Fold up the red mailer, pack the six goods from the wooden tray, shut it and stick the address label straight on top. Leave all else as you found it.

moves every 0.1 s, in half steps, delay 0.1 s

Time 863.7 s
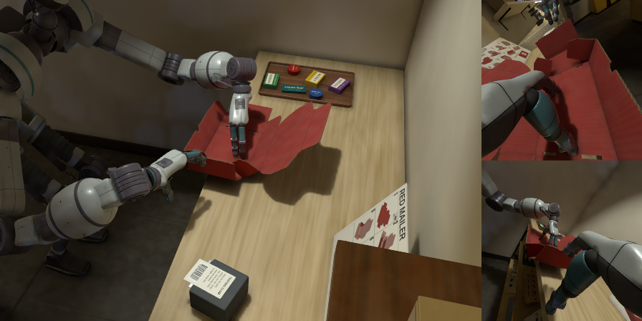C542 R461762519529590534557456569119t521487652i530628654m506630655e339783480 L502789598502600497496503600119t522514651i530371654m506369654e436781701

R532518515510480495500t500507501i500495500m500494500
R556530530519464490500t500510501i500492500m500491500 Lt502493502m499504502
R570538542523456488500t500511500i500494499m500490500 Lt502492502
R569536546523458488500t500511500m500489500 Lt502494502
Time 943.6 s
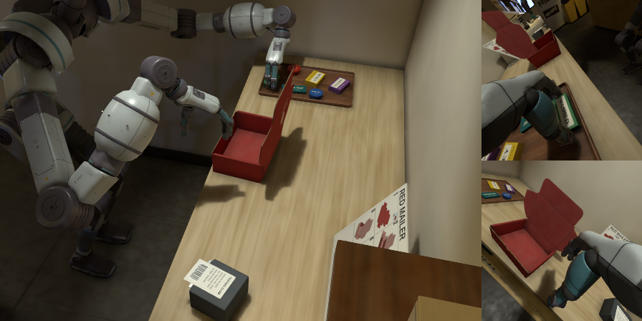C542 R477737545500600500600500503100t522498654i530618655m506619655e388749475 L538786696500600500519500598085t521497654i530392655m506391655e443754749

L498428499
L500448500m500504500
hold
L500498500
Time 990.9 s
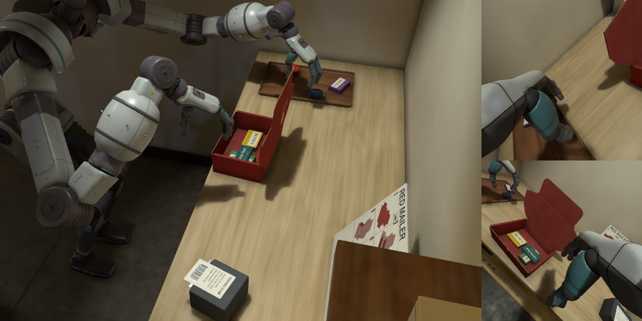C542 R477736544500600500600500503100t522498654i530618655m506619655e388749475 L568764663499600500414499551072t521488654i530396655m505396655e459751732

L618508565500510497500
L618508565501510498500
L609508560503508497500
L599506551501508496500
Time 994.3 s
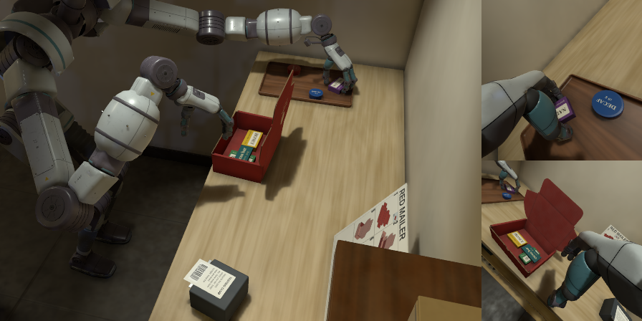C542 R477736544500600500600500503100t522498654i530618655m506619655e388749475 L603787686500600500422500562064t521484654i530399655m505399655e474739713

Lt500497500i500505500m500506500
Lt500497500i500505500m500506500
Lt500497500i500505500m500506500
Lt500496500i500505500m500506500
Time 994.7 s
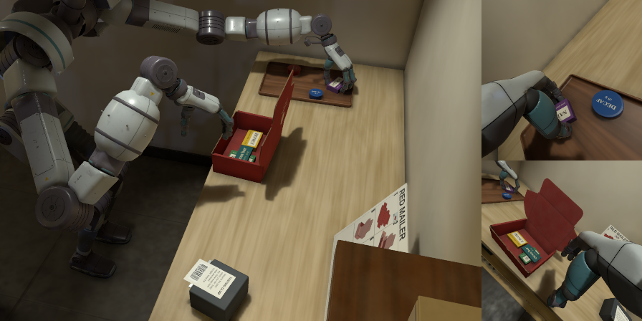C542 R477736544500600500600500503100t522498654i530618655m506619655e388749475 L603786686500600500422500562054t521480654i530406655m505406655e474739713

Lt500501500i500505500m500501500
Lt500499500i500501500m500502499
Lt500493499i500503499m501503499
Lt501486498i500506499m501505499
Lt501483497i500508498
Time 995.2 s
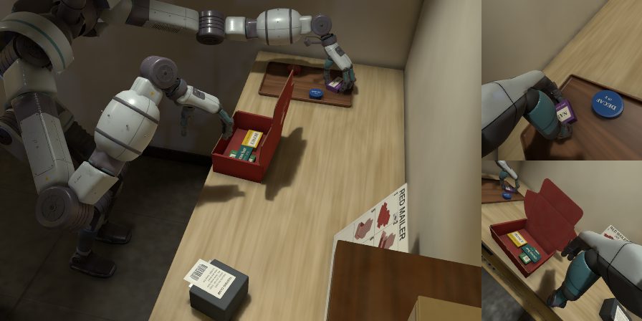C542 R477736544500600500600500503100t522498654i530618655m506619655e388749475 L603786686500600500422500562052t521481654i530408655m505408655e474739713

Lt501485498i500508499m500506499
L500498500t500485498i500509499m500507498
L500476500
L501448498
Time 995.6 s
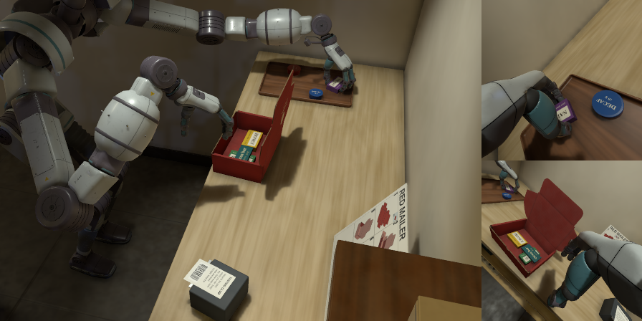C542 R477736544500600500600500503100t522498654i530618655m506619655e388749475 L603786686500600500422500562050t522478653i530408655m506408655e474739713

L500430497
L498430499
L499454502
L502480501
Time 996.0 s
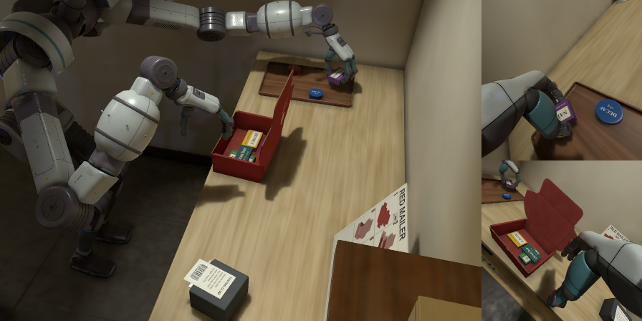C542 R477736544500600500600500503100t522498654i530618655m506619655e388749475 L603772685500600500422500562050t522479653i530409655m506408655e475735715

L500500500
hold
hold
hold
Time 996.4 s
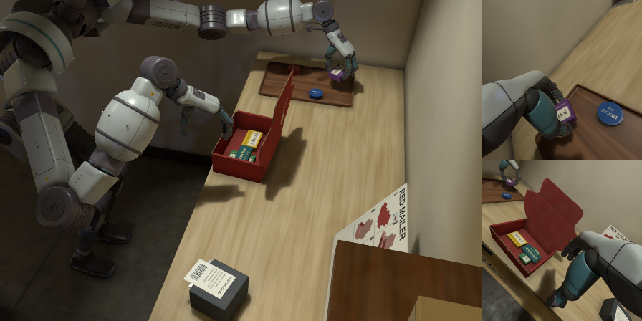C542 R477736544500600500600500503100t522498654i530618655m506619655e388749475 L603772685500600500422500562050t522479653i530409655m506409655e475734715

hold
hold
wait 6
L490468494500498500500e496494517
L476440485
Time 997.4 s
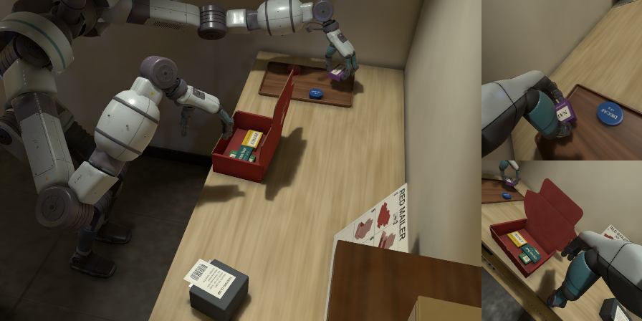C542 R477737544500600500600500503100t522498654i530618655m506619655e388749475 L603770685500600500421500562050t521479653i530409655m506409655e475734716

L445442469500494500500t502485498
L414472449500492500500
L396492439500490500500
L390500434499490502500
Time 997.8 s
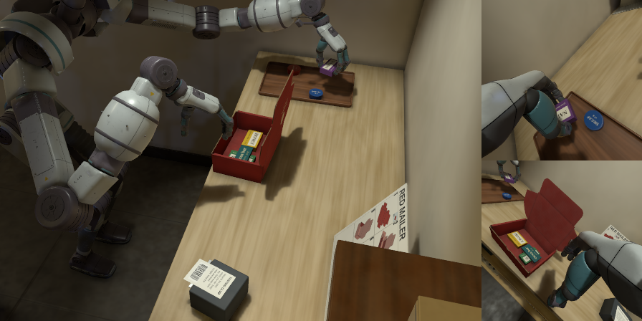C542 R477736544500600500600500503100t522498654i530618655m506619655e387749475 L587761676501600501418500557050t522479653i530409655m506409655e466743727

L387502432497490503500
L384500432497490503500
L384500432499490502500
L384502432500490503500
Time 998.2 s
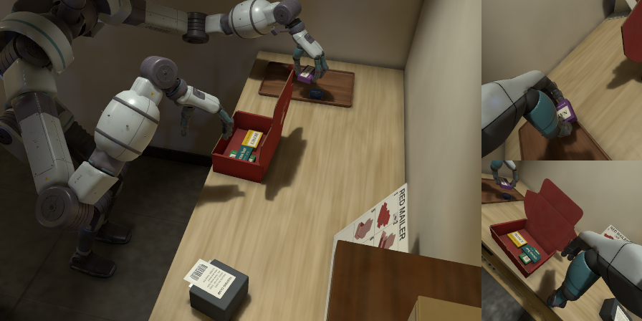C542 R477736544500600500600500503100t522498654i530618655m506619655e387749475 L563761661502600500414501551050t522479653i530409655m506409655e455753735

L386502430499490504500
L387500432499490504500e477524509
L394500427500490503500
L403500419500490503500
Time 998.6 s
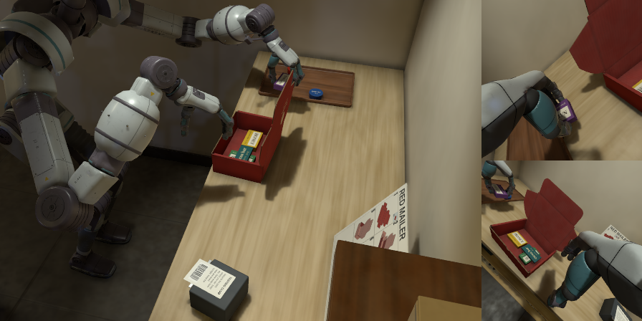C542 R477736545500600500600500503100t522498654i530618655m506619655e388749475 L539762647501600500410501544050t523479653i530409655m506409655e450759736

L419500404500492503500
L435500391500492503500
L450500383500494503500
L459500382500494500500
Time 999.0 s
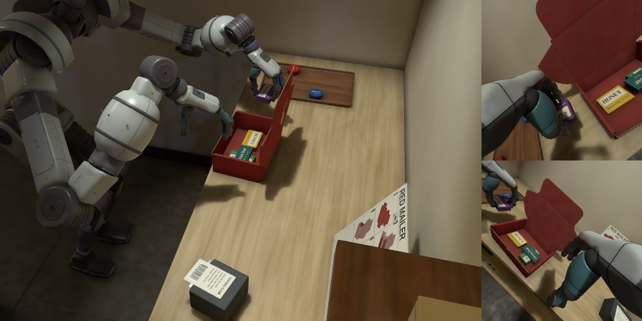C542 R477736545500600500600500503100t522498654i530618655m506619655e388749475 L525762625500600500408500538050t523479653i530409655m506409655e454764723

L462500382500494500500
L460500384500494500500
L462500391500496500500t500485498i500509498e526506406
L467500403500496500500e522502416
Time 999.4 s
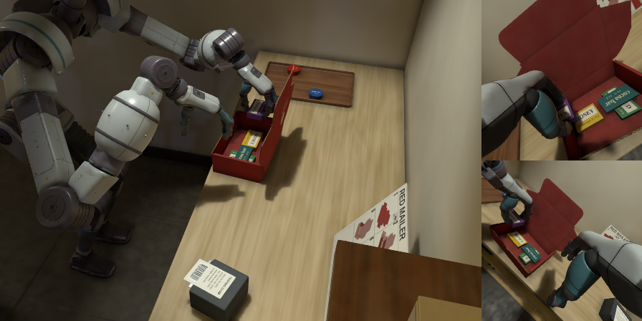C542 R477736544500600500600500503100t522498654i530618655m506619655e388749475 L517762600500600500406500534050t522479653i530409655m506409655e460768702

L480498438
L493500475
hold
hold
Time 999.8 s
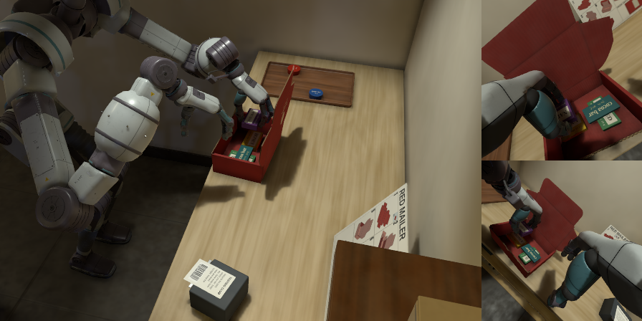C542 R477736544500600500600500503100t522498654i530618655m506619655e388749475 L514762592500600500406500533050t522479653i530409654m506409655e462768695

hold
hold
hold
hold
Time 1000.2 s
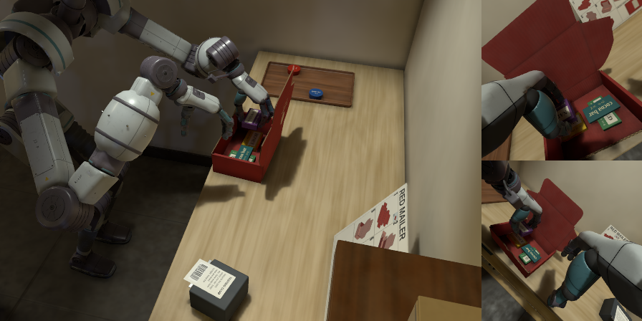C542 R477736544500600500600500503100t522498654i530618655m506619655e388749475 L514762592500600500406500533050t522479653i530409654m506409655e462768695

hold
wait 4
L499532502
L499564502
L499578502
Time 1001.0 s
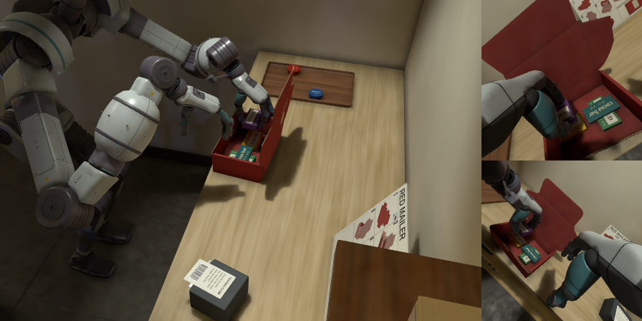C542 R477736544500600500600500503100t522498654i530618655m506619655e388749475 L514766592500600500406500533049t522479653i530409654m506409655e459771697

L502570501500498500500
L500556500
L498540499e485510514
L498522499e492502509
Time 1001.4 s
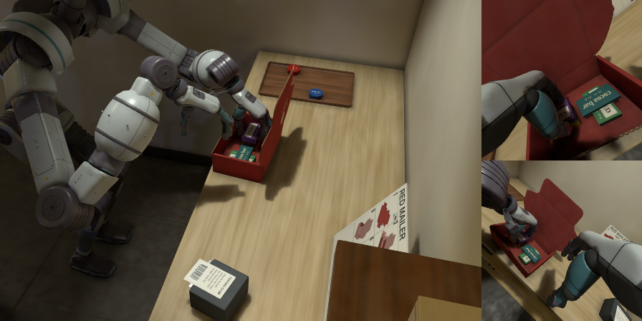C542 R477736544500600500600500503100t522498654i530618655m506619655e388749475 L514779593500600500405500532050t522479653i530409654m506409655e454775699

hold
hold
hold
hold
hold
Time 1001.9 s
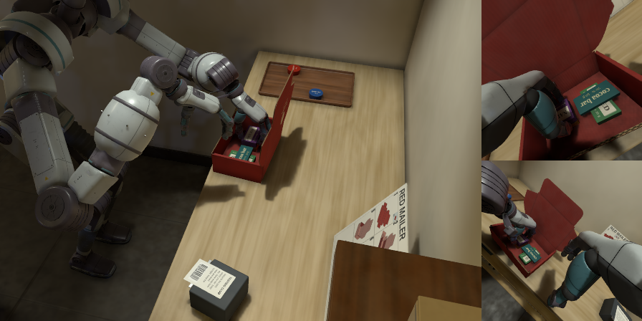C542 R477736544500600500600500503100t522498654i530618655m506619655e387749475 L514781592500600500405500532050t522479653i530409654m506409655e454775700

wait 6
Lt500486498i500508499m500505499
Lt500494499i500504499m500502499
Lt500501500i500499500m500499500
hold
Li500499500m500499500
Lt500501500i500499500m500499500
Lt500501500i500498500m500498500
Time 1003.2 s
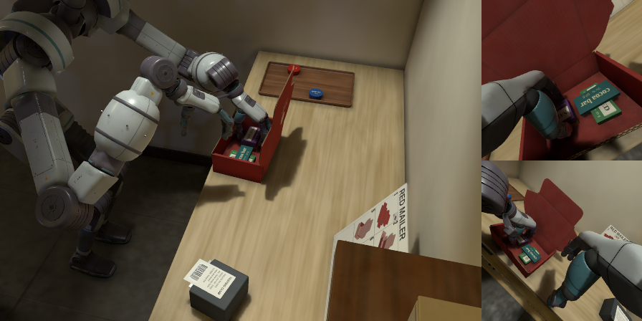C542 R477736544500600500600500503100t522498654i530618655m506619655e387749475 L514781592500600500405500532053t522481653i530407654m506407655e454775700

Lt500505500i500494500m500494500
Lt500508500i500491500m500491500
Lt500510500i500489500m500489500
Li499491500m500490500
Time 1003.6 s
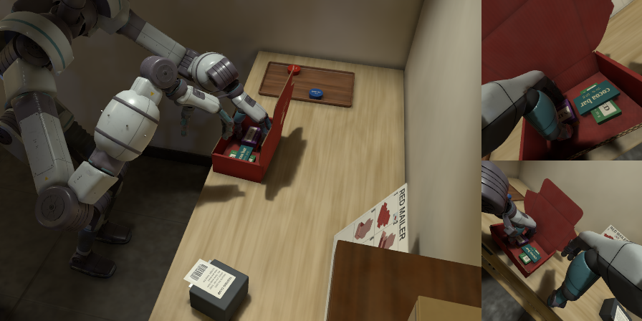C542 R477736544500600500600500503100t522498654i530618655m506619655e387749475 L514781592500600500405500532070t522488653i530398655m506398655e454775700

Lt499504500
hold
Li500499500
hold
L500472500
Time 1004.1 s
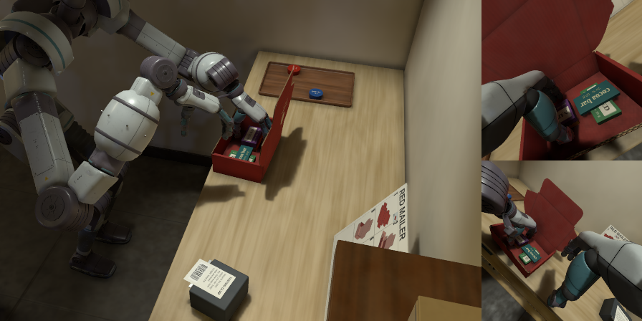C542 R477736544500600500600500503100t522498654i530618655m506619655e387749475 L514781592500600500405500532079t521492653i530393655m506392655e454775700

L500432500
L505410515
L516412540
L531440574500498500500
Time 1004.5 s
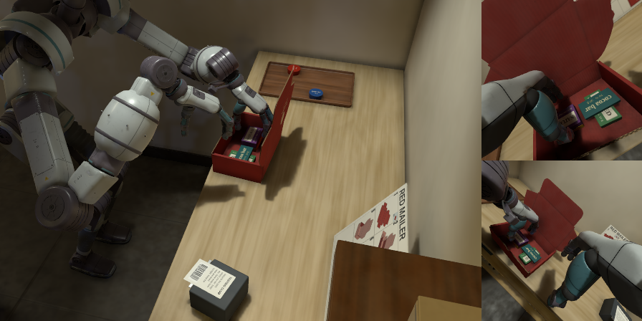C542 R477736544500600500600500503100t522498654i530618655m506619655e387749475 L515768595500600500405500532080t521492653i530393655m506392655e459769699

L543476606e496476581
L550502625502496501500e479482604
L552506632
L552504630
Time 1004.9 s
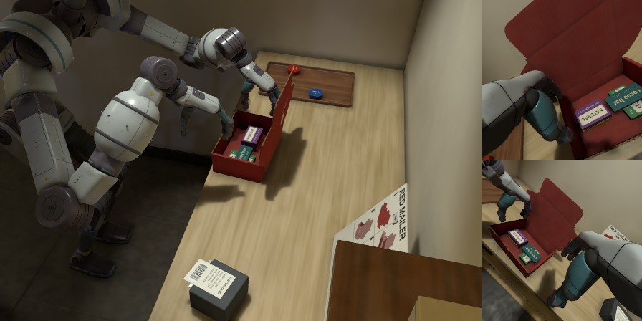C542 R477737545500600500600500503100t522498654i530618655m506619655e387749475 L523763614500600500405500531080t521492653i530393655m506392655e457766713

L550506628500496500500
L552504627
L552506627500496500500
L550506628
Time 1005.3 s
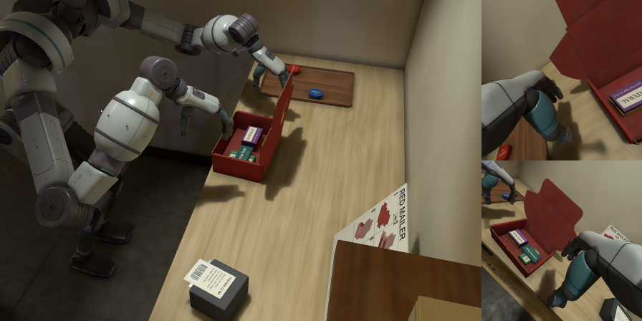C542 R477736544501600500600499503100t522498654i530618655m506619655e387749475 L535763644500600500404500529080t521492653i530393655m506392655e448761736

L549506627500496500500e466468573
L549504627
L549502627
L549504627501496498500
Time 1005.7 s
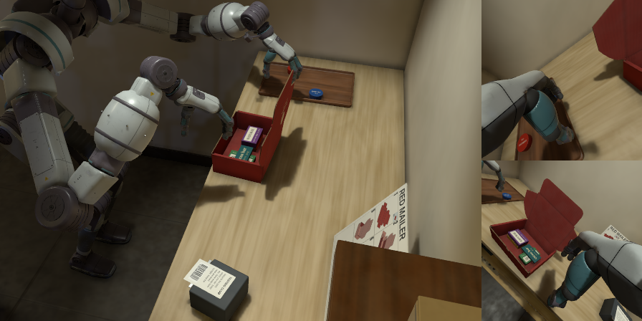C542 R477736545501600500600499503100t522498654i530618655m506619655e387749475 L545764672499600500404499527080t521492653i530393655m506392655e441754750

L549506627
L549506627500496500500
L549508627
L548508618
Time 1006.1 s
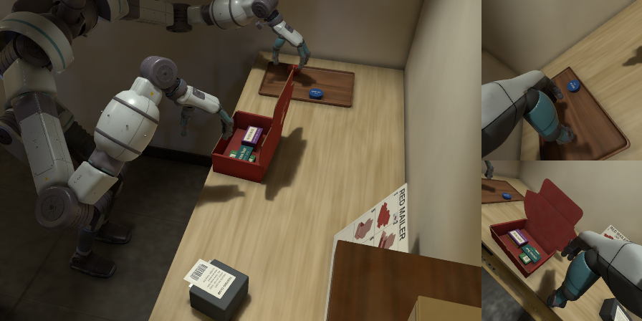C542 R477736544501600500600499503100t522498654i530618655m506619655e387749475 L556766699499600500403499525080t521492653i530393655m506392655e437749758

L545506607500496497500
L528502572
L511500530
hold
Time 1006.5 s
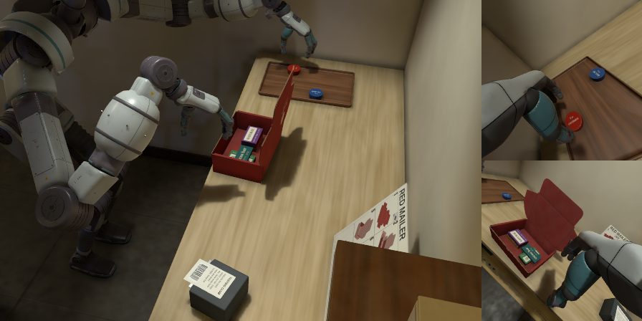C542 R477736545500600500600499503100t522498654i530618655m506619655e387749475 L563767718500600499403500523080t521492653i530393655m506392655e436746760

hold
hold
hold
hold
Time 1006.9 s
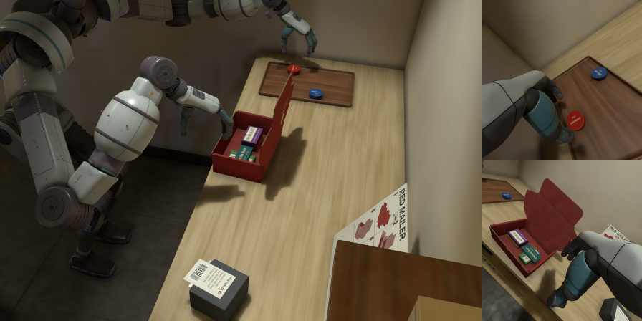C542 R477736545500600500600500503100t522498654i530618655m506619655e387749475 L563767718500600500403500523080t521492653i530393655m506392655e436746760

hold
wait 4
L500532497
L501562496
L498576496
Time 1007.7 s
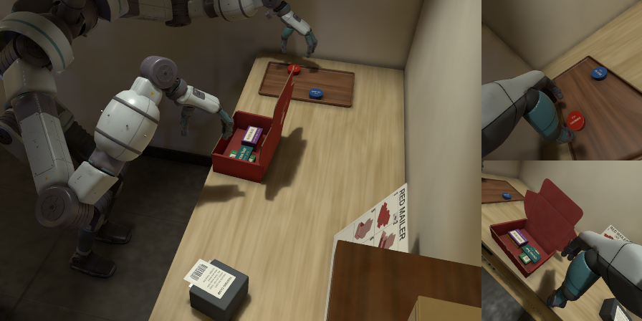C542 R477736544501600500600499503100t522498654i530618655m506619655e387749475 L563771717500600500403500523080t521492653i530393655m506392655e435749760

L498564499
L498556499
L498548499
L498530499
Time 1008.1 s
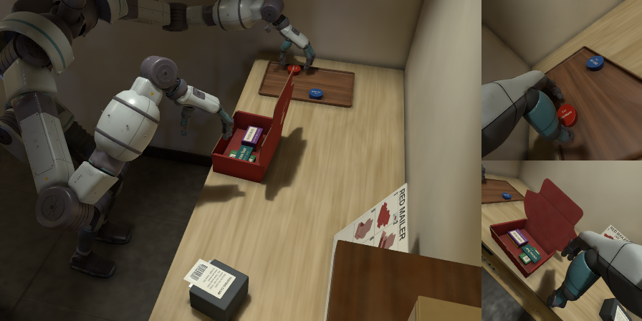C542 R477736545500600500600500503100t522498654i530618655m506619655e387749475 L563784717500600500403500523080t521492653i530393655m506392655e432753759

hold
L500500500
hold
hold
Li500501500
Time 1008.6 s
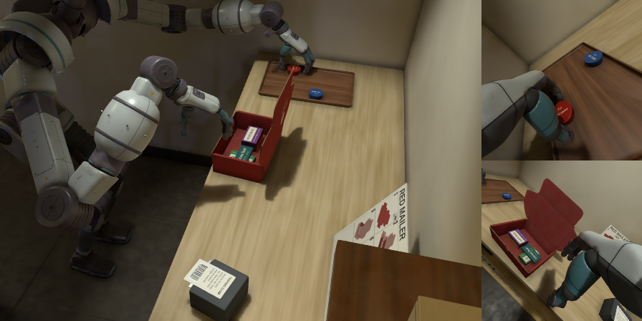C542 R477736544500600500600500503100t522498654i530618655m506619655e387749475 L563787717500600500403500523080t521492653i530393655m506392655e432753758

Lt500497500i500504500m500504500
Lt500496500i500505500m500505500
Lt500496500i500505500m500505500
Lt500496500i500505500m500505500
Lt500496500i500505500m500505500
Lt500496500i500505500m500505500
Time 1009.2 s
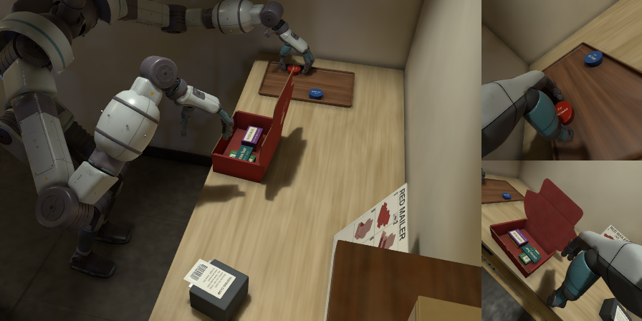C542 R477736544500600500600500503100t522498654i530618655m506619655e387749475 L563787717500600500403500523069t521488653i530399655m506398655e432753758

Lt500496500i500505500m500505500
Lt500496500i500505500m500506500
Lt500496500i500505500m500506500
Lt500496500i500505500m500506500
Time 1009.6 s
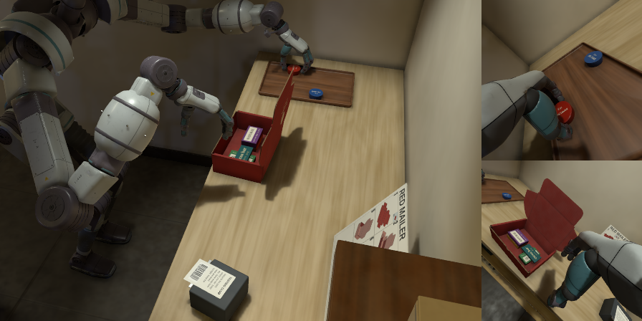C542 R477736544500600500600500503100t522498654i530618655m506619655e387749475 L563787717500600500403500523058t521483653i530406655m506405655e432753758

Lt500496500i500505500m500506500
Lt500501500i501500500m500506500
Lt500501500i500499500m500506500
Lt500496499i500502499m500501499
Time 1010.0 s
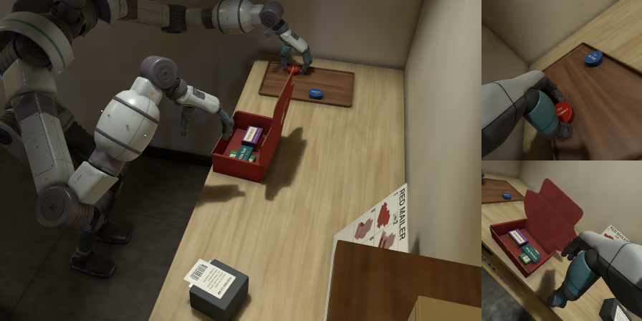C542 R477736544500600500600500503100t522498654i530618655m506619655e387749475 L563787717500600500403500523053t521483654i530408655m506411655e432753758

Lt501488499i500506499m500501499
Lt501483498i500510498m500502498
Lt501484498m500505499
Li499511499
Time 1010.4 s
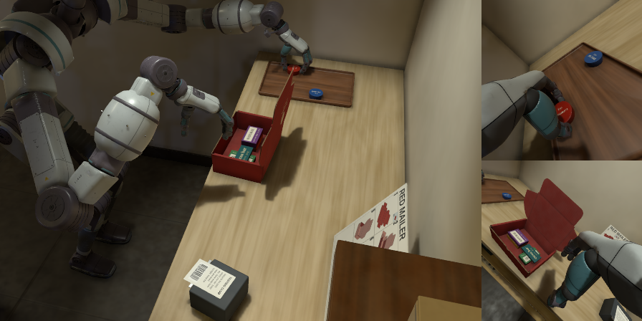C542 R477736544500600500600500503100t522498654i530618655m506619655e387749475 L563787717500600500403500523050t521480653i530409654m506411654e432753758

L500494500m500506499
L500470500
L500442500
L500428500
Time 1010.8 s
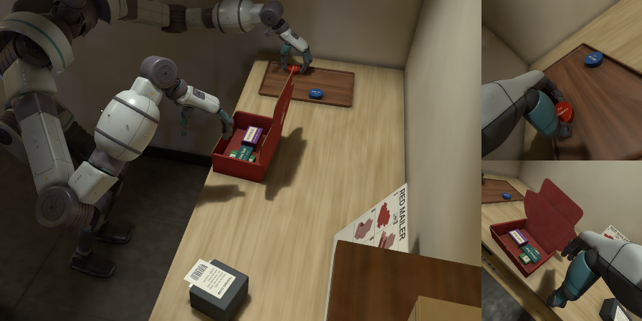C542 R477736545500600500600500503100t522498654i530618655m506619655e388749475 L563783717500600500403500523049t521480653i530409655m505412655e433751759

L501432498
L503458500
L502484501
hold
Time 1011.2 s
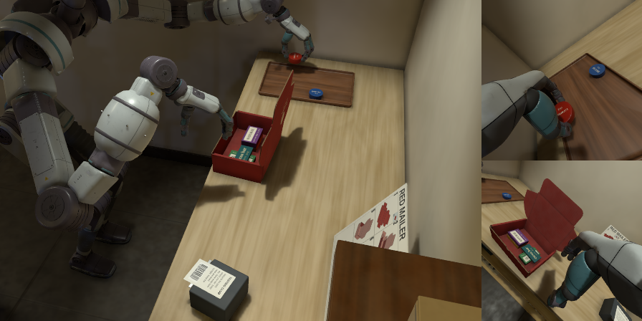C542 R477736544500600500600500503100t522498654i530618655m506619655e387749475 L563771717500600500403500523049t521480653i529409655m505412655e435748760

hold
hold
hold
hold
L496468489
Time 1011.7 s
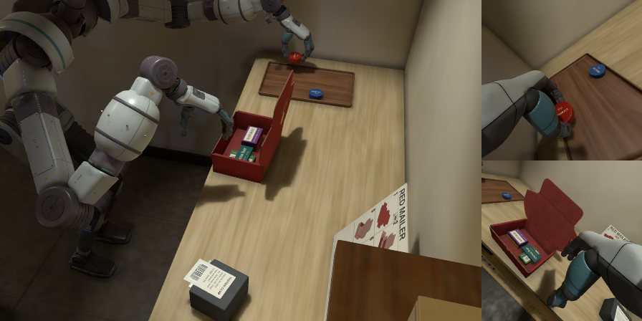C542 R477736544500600500600500503100t522498654i530618655m506619655e387749475 L563771717500600500403500523049t521480653i529409655m505412655e435748760

L489440472
L477444438500502500500
L463472405
L458492387502502501500e513514482
